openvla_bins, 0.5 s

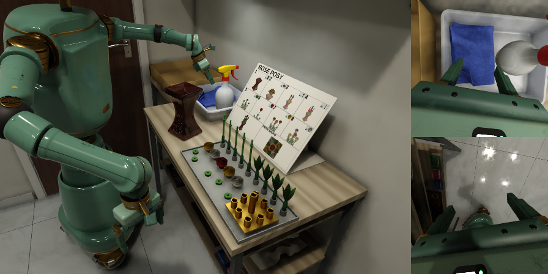R -171 261 706, -1 85 53, -67 39 -63, 110. L 24 -298 1341, 43 69 58, 27 52 -81, 66. Base. Camera 1393, 1 -84 -53

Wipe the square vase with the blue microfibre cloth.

128 128 128 128 128 128 255 123 143 140 123 99 124 154 128 128 128
